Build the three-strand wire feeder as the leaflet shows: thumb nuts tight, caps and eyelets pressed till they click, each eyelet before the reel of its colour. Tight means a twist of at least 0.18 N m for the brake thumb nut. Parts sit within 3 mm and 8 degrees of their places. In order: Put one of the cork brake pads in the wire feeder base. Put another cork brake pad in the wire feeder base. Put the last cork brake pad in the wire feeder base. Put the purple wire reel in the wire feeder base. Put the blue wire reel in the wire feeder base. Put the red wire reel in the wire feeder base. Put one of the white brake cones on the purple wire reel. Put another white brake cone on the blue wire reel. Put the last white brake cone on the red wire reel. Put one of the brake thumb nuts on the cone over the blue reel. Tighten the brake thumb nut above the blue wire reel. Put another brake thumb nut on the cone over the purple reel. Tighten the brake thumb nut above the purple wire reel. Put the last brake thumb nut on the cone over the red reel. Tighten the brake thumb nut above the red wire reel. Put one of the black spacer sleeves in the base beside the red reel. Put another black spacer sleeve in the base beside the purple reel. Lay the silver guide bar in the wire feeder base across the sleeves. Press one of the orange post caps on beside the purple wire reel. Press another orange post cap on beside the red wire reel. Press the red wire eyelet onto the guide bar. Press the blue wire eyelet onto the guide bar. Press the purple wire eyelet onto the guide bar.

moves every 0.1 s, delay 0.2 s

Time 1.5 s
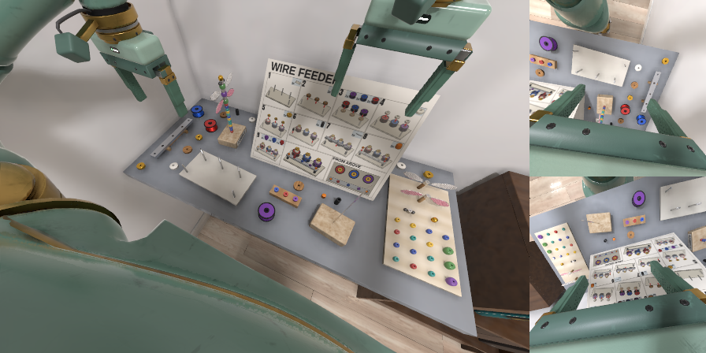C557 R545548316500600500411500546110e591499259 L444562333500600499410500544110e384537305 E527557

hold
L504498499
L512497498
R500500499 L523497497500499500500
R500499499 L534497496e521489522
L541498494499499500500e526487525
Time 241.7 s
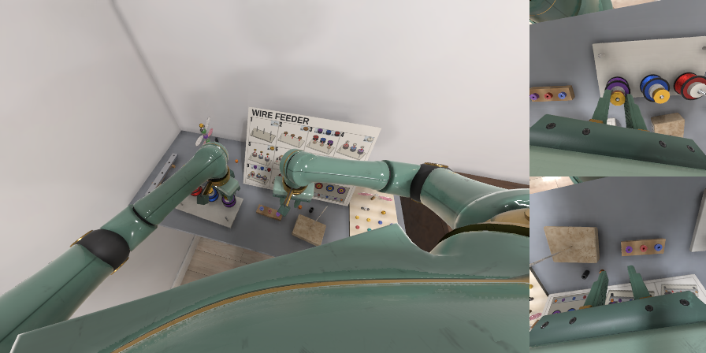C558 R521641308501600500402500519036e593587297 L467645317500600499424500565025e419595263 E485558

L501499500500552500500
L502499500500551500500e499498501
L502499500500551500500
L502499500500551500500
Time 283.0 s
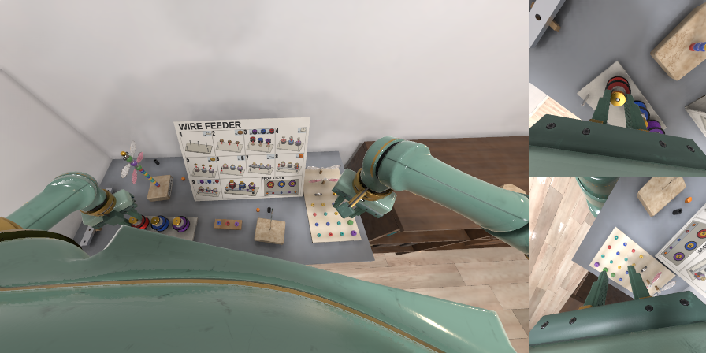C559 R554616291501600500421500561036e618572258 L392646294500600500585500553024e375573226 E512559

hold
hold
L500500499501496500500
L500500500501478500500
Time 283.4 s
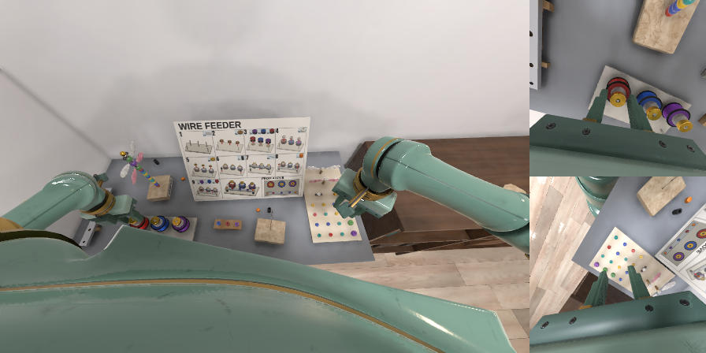C559 R554615291501600500421500561036e618572258 L392645294500600500598500518035e373570227 E512559

L500500500500458500500e505507497
L500500500500449500500
L500500499500447500500
L500500499500447500500e505507497
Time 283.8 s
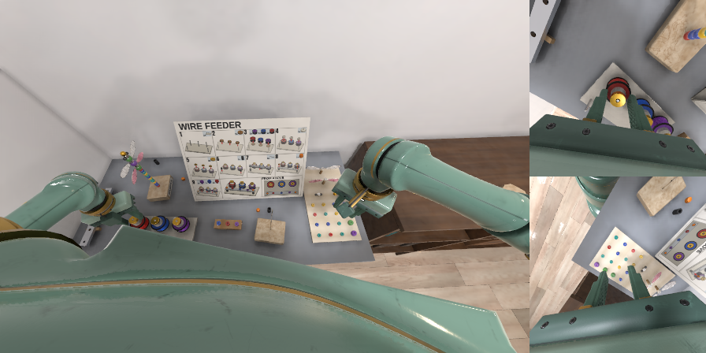C559 R554616291501600500421500561036e618573258 L392646294500600500582500557035e375572226 E512559

L500499500500447500500e507510497
L501499500500448500500
L501500500500448500500
L500500500499447500500e506509499
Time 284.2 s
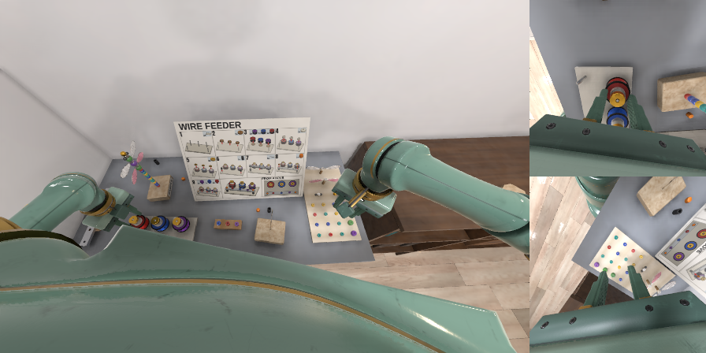C559 R554616291501600500421500561036e618572258 L392646293500600500516500599035e377576224 E512559

L500500500499447500500
L500499500500447500500
L500499500500447500500e507508497
L500499499500448500500
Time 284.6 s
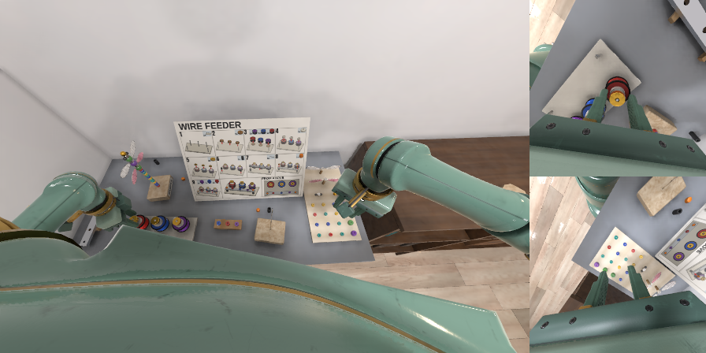C559 R554616291501600500421500561036e618572258 L392646293500600499441501580035e380579223 E512559

L500500499500447500500
L500500500500447500500e507508498
L500500500500447500500
L500500500500447500500e507509499
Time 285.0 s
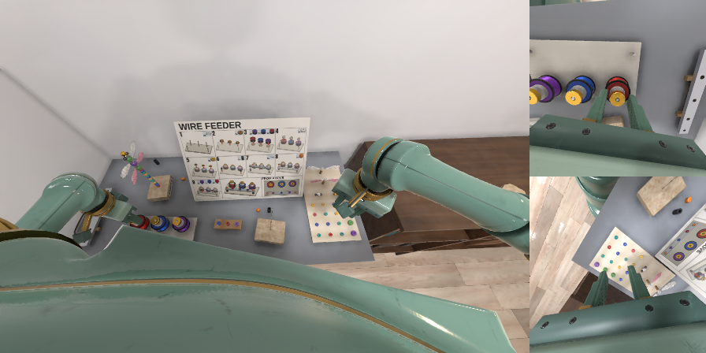C559 R554616291501600500421500561036e618573258 L393646293500600500401500513035e382582222 E512559

L499500500500448500500
L500500500500448500500e508508499
L500500499500448500500
L500499499500447500500e508508499
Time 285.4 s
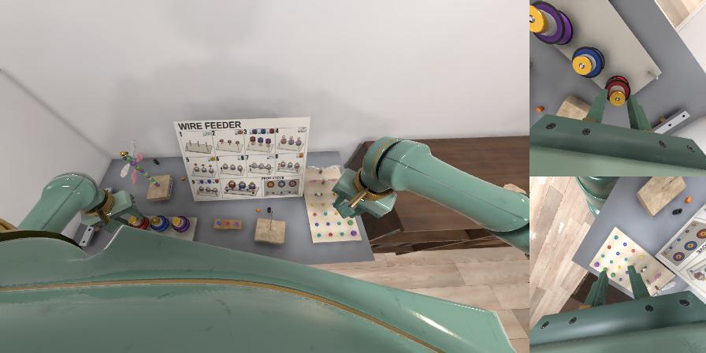C559 R554615291501600500421500561036e618572258 L393645293501600500421500439035e385585221 E512559

L500499500500451500500
L501499501500470500500
L501500500500489500500
L500500499500498500500
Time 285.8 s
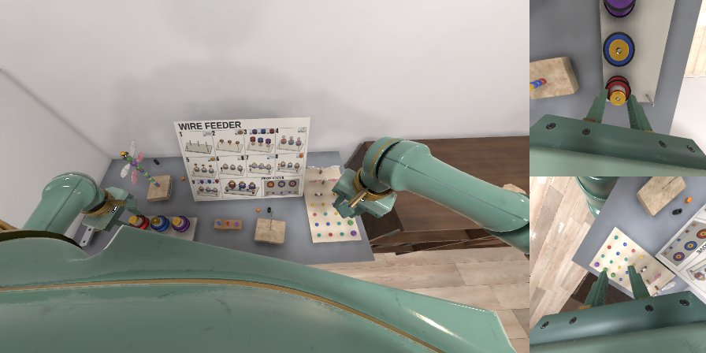C559 R554616291501600500421500561036e618572258 L393645294501600500482500402035e388589221 E512559

L500500499500500500464
hold
hold
hold
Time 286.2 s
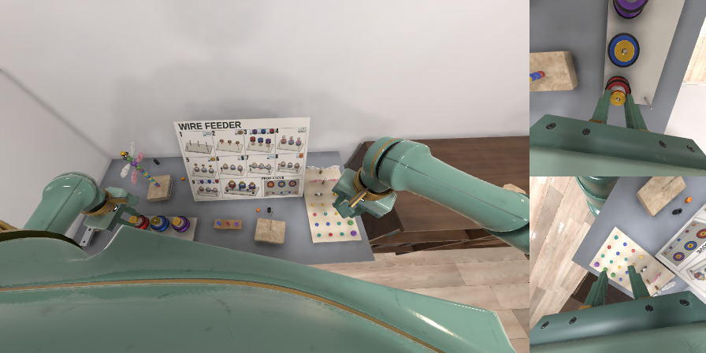C559 R554616291501600500421500561036e618572258 L393645293500600500487500401024e389589221 E512559

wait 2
L500500500500522500500e498498501
L500500500500544500500
L500500500500552500500e493493501
L500500500500553500500
L500500500500553500500e493493501
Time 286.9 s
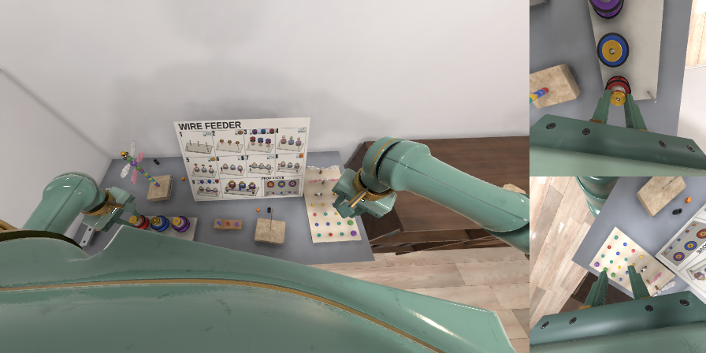C559 R554616291501600500421500561036e618572258 L393645293500600500456500410024e387588221 E512559

L500500499500553500500
L500500499500553500500e494493501
L500500500500552500500
L499500500500553500500e493492503
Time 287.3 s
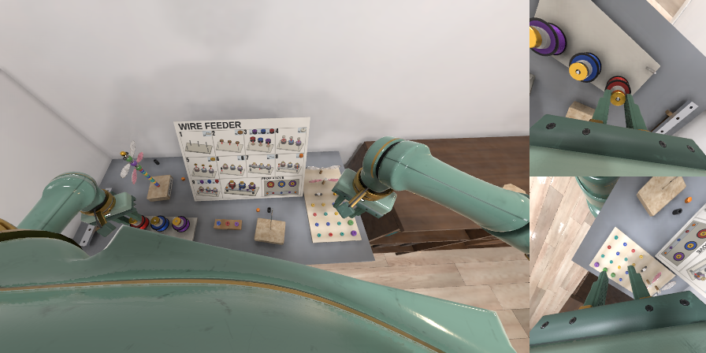C559 R554616291501600500421500561036e618572258 L393645293500600500405500470024e384584221 E512559

L499500500500553500500
L499500500500553500500e494493503
L499500500500552501500
L499500500500552501500e494493503
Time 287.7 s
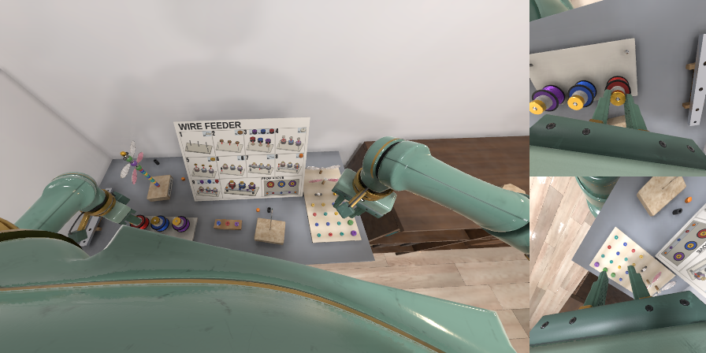C559 R554616291501600500421500561036e618572258 L393646293500600500412500547024e381581222 E512559

L499499500500553501500
L499499500500553500500e495493502
L499499500500553500500
L499499500500553501500
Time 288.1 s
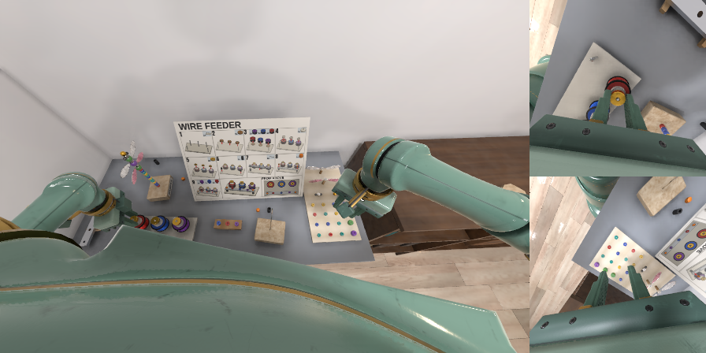C559 R554616291501600500421500561036e618572258 L392645293500600500472500596024e378577224 E512559

L499499501500553501500e494493503
L499499501500552500500
L499499500500553500500
L499499500501553500500e496493502
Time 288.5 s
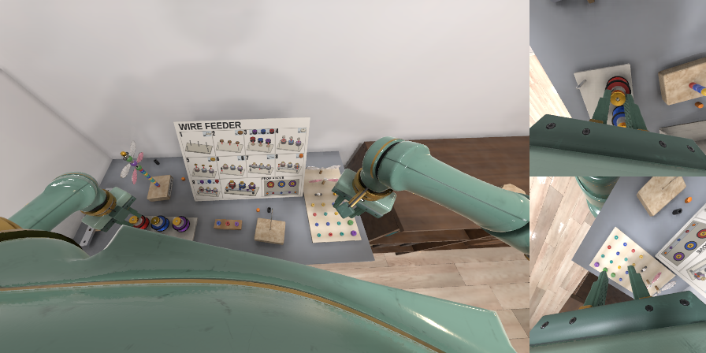C559 R554616291501600500421500561036e618573258 L392646293500600500549500587024e376574225 E512559

L499499500501549500514
L500499500500531500512
hold
hold
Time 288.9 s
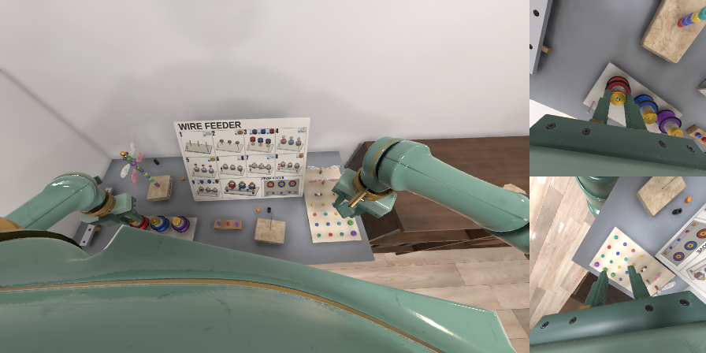C559 R554616291501600500421500561036e618572258 L392645293500600500593500536024e374571226 E512559

L500499501501500500500
hold
L500500499500496500500
L500500499500478500500e503504498
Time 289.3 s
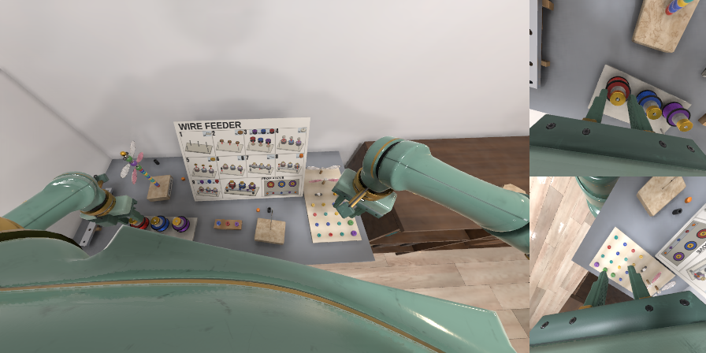C559 R554616291501600500421500561036e618572258 L392645294500600500598500518036e374570226 E512559

L500500500500458500500
L500500500500449500500e506509497
L500500500500447500500
L500499500500447500500e506509497
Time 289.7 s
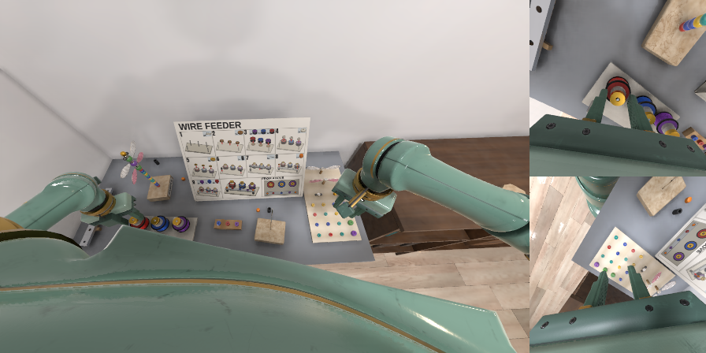C559 R554616291501600500421500561036e618572258 L392646294500600501587500549036e374572226 E512559

L501499500500447500500
L501500500500447500500e506509498
L500500500500448500500
L499500500499448500500e506508498
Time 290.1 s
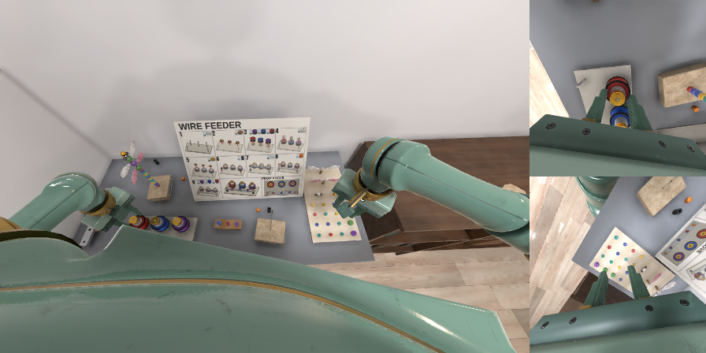C559 R554616291501600500421500561036e618572258 L392645293500600500526500597036e377575224 E512559

L499500500500447500500
L500500500500447500500
L500499500500447500500e506508498
L500499500500447500500
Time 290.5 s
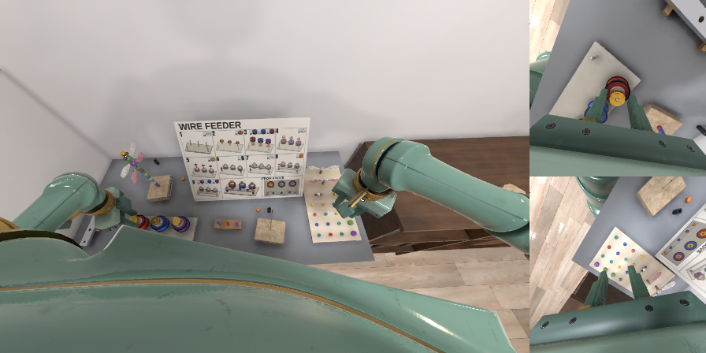C559 R554616291501600500421500561036e618573258 L392646293500600500449500586036e380579223 E512559

L500500499500447500500e507508498
L500500499500448500500
L501499500500448500500e507508499
L501499500500447500500
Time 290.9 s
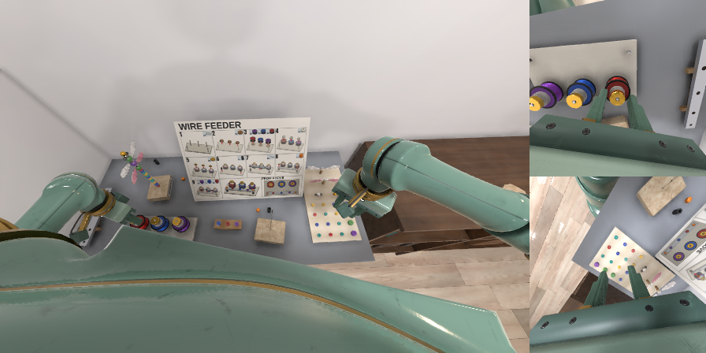C559 R554616291501600500421500561036e618572258 L393645293500600500403500523036e383582222 E512559

L500500500500447500500e507508499
L500500500500447500500
L500500500500447500500e508508500
L500500500500447500500
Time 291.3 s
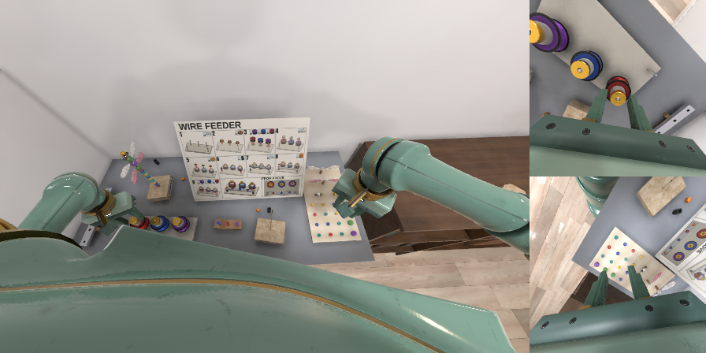C559 R554616291501600500421500561036e618572258 L393645293500600500415500447036e385586221 E512559

L500500499500451500500
L500499499500470500500e505505499
L500499500500490500500
L501500500
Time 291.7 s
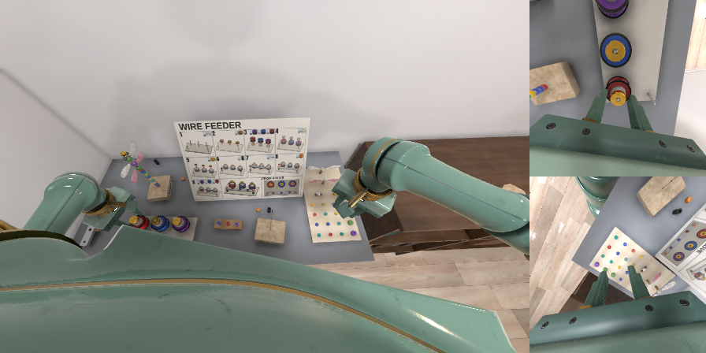C559 R554616291501600500421500561036e618573258 L393646294500600500478500403036e388588221 E512559

L500500500500500500464
hold
hold
hold
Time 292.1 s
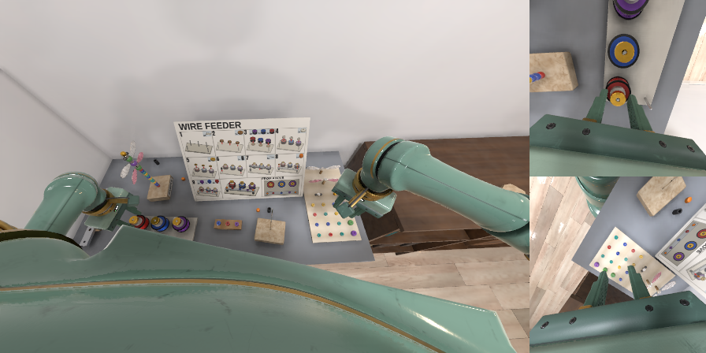C559 R554616291501600500421500561036e618573258 L393645293500600500487500401025e389589221 E512559

L500500500500504500500
L500500500500523500500
L500500500500542500500e494494500
L500500500500551500500
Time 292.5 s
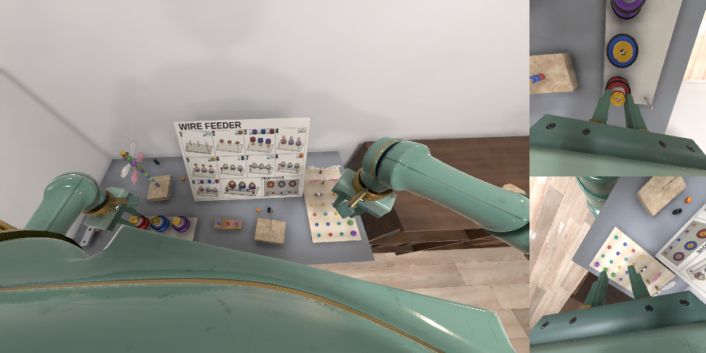C559 R554616291501600500421500561036e618573258 L393645293500600500480500402024e389589221 E512559

L500500500500553500500e493493501
L500500501500553500500
L500500501500552500500e494494501
L500500501500552500500
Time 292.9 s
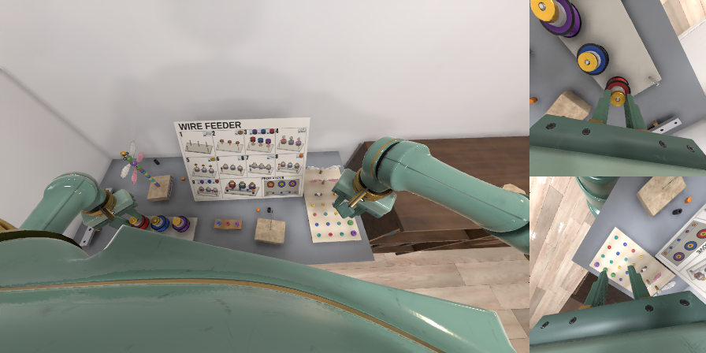C559 R554616291501600500421500561036e618573258 L393646293500600500424500435024e386586221 E512559

L500500501500553500500e493493502
L500500501500553500500
L500500501500552500500e494493502
L500500501500553500500
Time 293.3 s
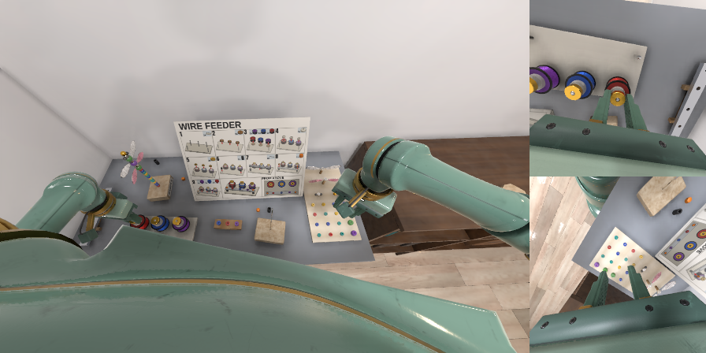C559 R554616291501600500421500561036e618572258 L393645293500600499402500519024e383583222 E512559

L500500501500553500500e494493503
L500500501500553500500
L501500501500552500500e495494503
L501500501500553500500
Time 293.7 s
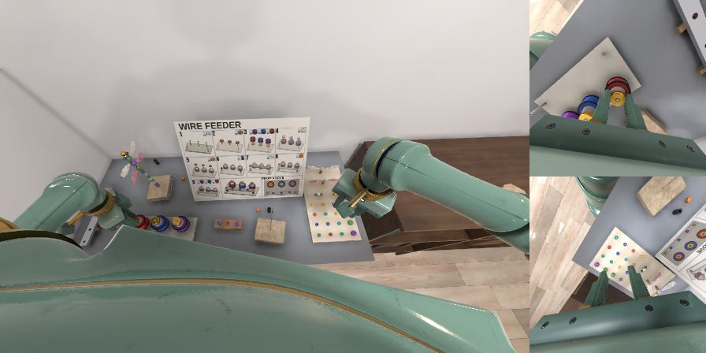C559 R554616291501600500421500561036e618572258 L392645293499600500445500584024e380579223 E512559

L501500501500553500500e495493503
L500500501500552500500
L500500500500553500500e495493503
L499499500500553500500
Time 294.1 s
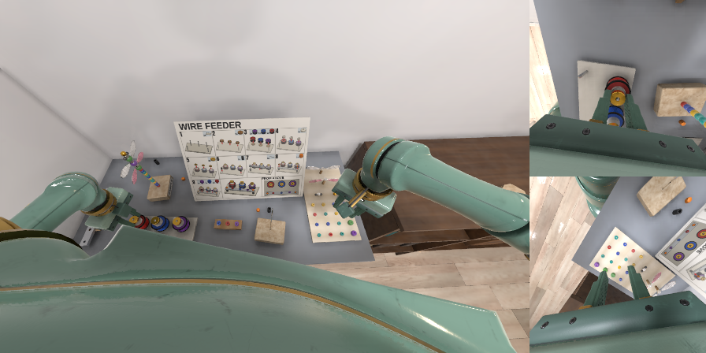C559 R554616291501600500421500561036e618573258 L392646293499600500521500598024e377576224 E512559

L499499500500553500500e495493502
L500499500500554500500
L500499500500550500500
L500500500500532500500e498496502
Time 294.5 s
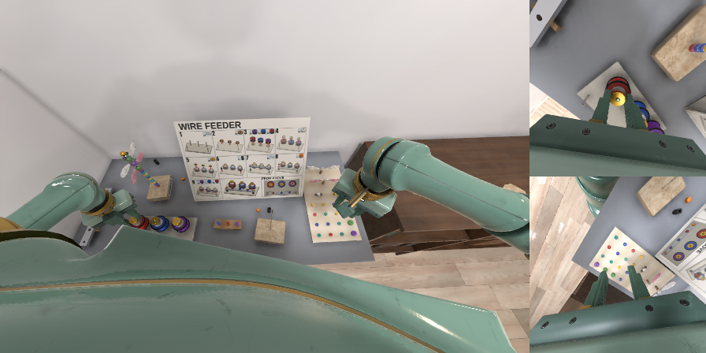C559 R554616291501600500421500561036e618572258 L392645293499600500584500554025e375572225 E512559

hold
hold
hold
L500500499500510500500
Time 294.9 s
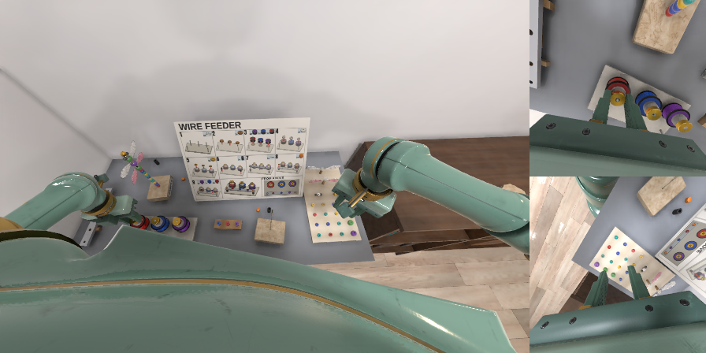C559 R554616291501600500421500561036e618573258 L392646294499600501598500519024e374571226 E512559

L500499500500517500500
L500499500500513500500
hold
hold
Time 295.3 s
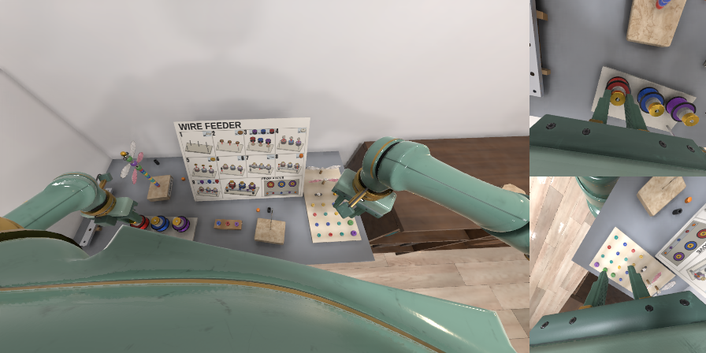C559 R554616291501600500421500561036e618573258 L392646294500600501600500505025e373570227 E512559

L500499500500501500514
L500499500500501500511
hold
hold
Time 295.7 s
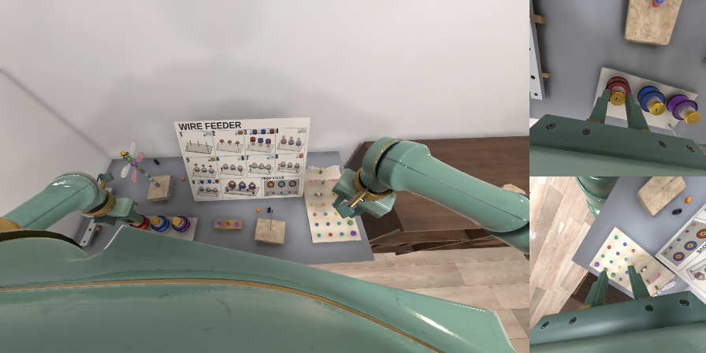C559 R554616291501600500421500561036e618573258 L392646294500600501600500503036e373570227 E512559

L500499499
L500492499
L499486500500499500500
L495486503499495500500
L490490504497491500494
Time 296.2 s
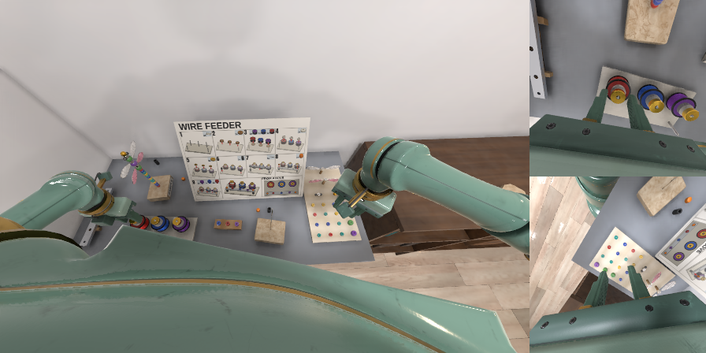C559 R554616291501600500421500561036e618573258 L392643294500600501600500502036e373569226 E512559

L484496506496486499500
L480499508496483499500
L479501508495482499500e496498513
L480501508495482499500
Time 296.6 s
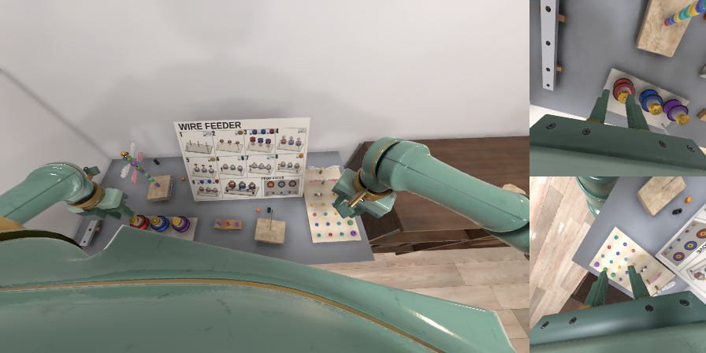C559 R554616291501600500421500561036e618573258 L387640296501600496598500519030e371566229 E512559

L482501510496482499500
L483501511496481498500
L485501512496481498500
L486501514496482498500
